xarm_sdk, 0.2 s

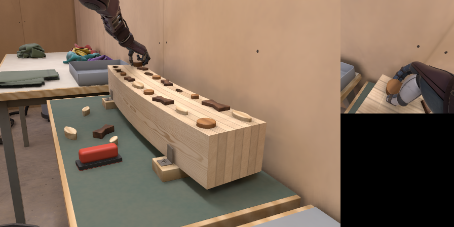R 656 -222 921, 30 26 -92, 69 -72 2, 36, tips 13 13 105, 20 61 106, 6 62 105, -8 35 53, -18 34 48. Base. Camera -438 -1009 1126, 83 47 -31, 50 -87 1
arm.set_servo_cartesian([656.3, -222.0, 921.3, 178.7, -23.1, 44.2])
arm.set_gripper_position(376)
arm.move_thumb(12.9, 13.2, 105.0)
arm.move_index(19.6, 61.3, 105.7)
arm.move_middle(5.6, 61.7, 104.8)
arm.move_ring(-8.1, 34.5, 52.6)
arm.move_little(-17.8, 33.7, 47.8)
base.move(0.0, 0.0, 0.0)

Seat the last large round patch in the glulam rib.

arm.set_servo_cartesian([655.8, -221.2, 918.7, 179.0, -23.0, 44.1])
arm.set_gripper_position(349)
arm.move_thumb(12.9, 14.2, 105.0)
arm.move_index(19.1, 59.4, 105.2)
arm.move_middle(5.5, 61.5, 105.3)
arm.move_ring(-9.1, 34.5, 52.6)
arm.move_little(-17.6, 33.7, 47.9)
base.move(0.0, -0.1, 0.0)
